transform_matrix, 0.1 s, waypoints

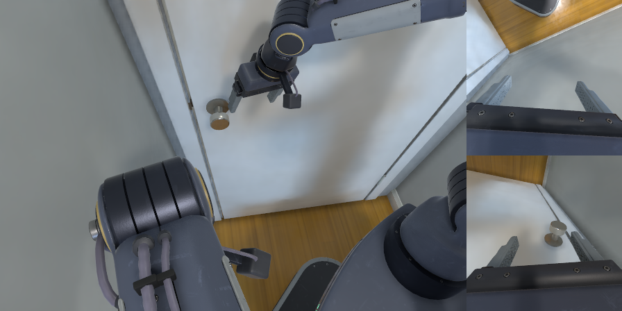R 516 -174 1047, 32 5 -95, 44 87 19, 90. L 375 178 1119, 6 8 -99, -30 95 6, 110. Camera 253 180 1555, 36 -37 -86, -79 -62 -6
right matrix: -0.836 0.444 0.324 0.516 0.482 0.875 0.046 -0.174 -0.263 0.195 -0.945 1.047; gripper: 0.090
left matrix: -0.951 -0.302 0.064 0.375 -0.296 0.952 0.082 0.178 -0.086 0.059 -0.995 1.119; gripper: 0.110

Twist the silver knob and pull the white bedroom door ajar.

right matrix: -0.784 0.492 0.380 0.534 0.545 0.838 0.038 -0.167 -0.299 0.237 -0.924 1.034
left matrix: -0.939 -0.337 0.073 0.368 -0.330 0.939 0.099 0.186 -0.102 0.069 -0.992 1.119
